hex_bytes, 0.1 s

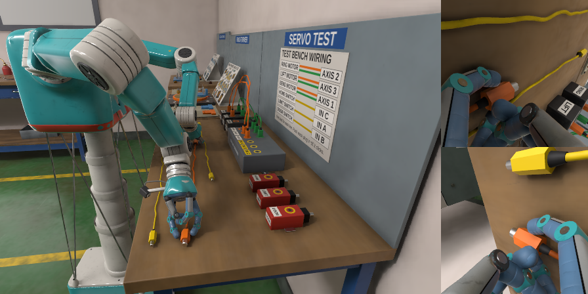R -85 408 460, 14 70 -70, 73 40 55, 0, tips 0 26 79, 27 0 124, 0 26 123, 16 0 92. L -116 408 1060, 5 70 71, -80 -40 45, 0, tips 0 -26 79, 28 0 123, 0 -28 124, 15 0 92. Base. Camera 1256, 0 39 92, 100 0 0

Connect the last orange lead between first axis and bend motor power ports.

804800804800800800FFF8008008008008008008008008008008008008057F7809800800800FFF800800800800800800800800800800800800800800800
